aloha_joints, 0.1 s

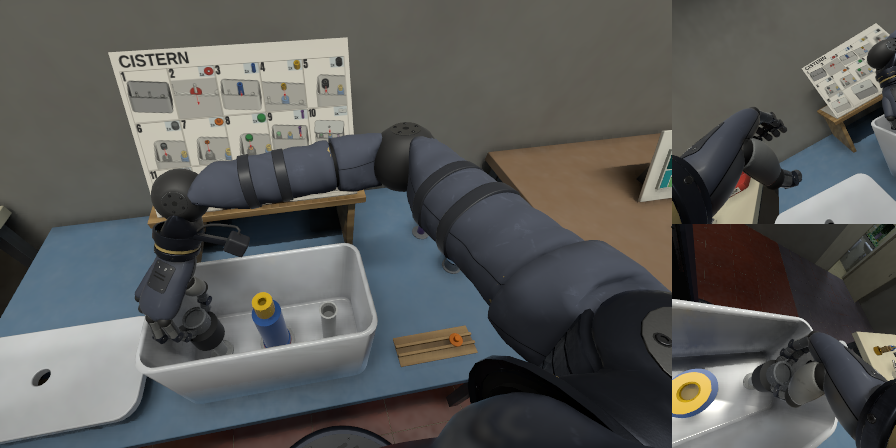R joints 80 12 -92 89 107 -66 -55, 413 86 179, 4 -7 -100, -59 80 -8, 29, tips 15 24 124, 24 68 125, 5 69 125, -10 40 61, -21 39 55. L joints -51 62 65 125 -70 40 160, 429 381 364, 47 -36 -81, -77 28 -57, 65, tips 15 -6 124, 21 -86 126, 4 -87 126, -13 -87 122, -27 -87 110. Torso joints 700. Base. Head -26 49. Camera 120 -34 668, 59 -28 -76, -44 -90 0
[-0.892, 1.085, 1.128, 2.184, -1.227, 0.690, 2.801, 0.68, 0.015, -0.006, 0.124, 0.021, -0.086, 0.126, 0.004, -0.087, 0.126, -0.013, -0.087, 0.122, -0.027, -0.087, 0.110, 1.401, 0.207, -1.599, 1.551, 1.871, -1.155, -0.968, 0.31, 0.015, 0.024, 0.124, 0.024, 0.068, 0.125, 0.005, 0.069, 0.125, -0.010, 0.040, 0.061, -0.021, 0.039, 0.055, 0.700, 0.000, 0.000, 0.000, -0.452, 0.861]

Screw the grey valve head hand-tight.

[-0.892, 1.085, 1.125, 2.183, -1.226, 0.689, 2.799, 0.68, 0.015, -0.006, 0.124, 0.021, -0.086, 0.126, 0.004, -0.087, 0.126, -0.013, -0.087, 0.122, -0.027, -0.089, 0.109, 1.455, 0.291, -1.677, 1.723, 1.671, -0.916, -0.435, 0.15, 0.019, 0.054, 0.114, 0.022, 0.052, 0.121, 0.005, 0.054, 0.120, -0.010, 0.040, 0.059, -0.021, 0.039, 0.053, 0.701, 0.000, 0.000, 0.000, -0.449, 0.861]
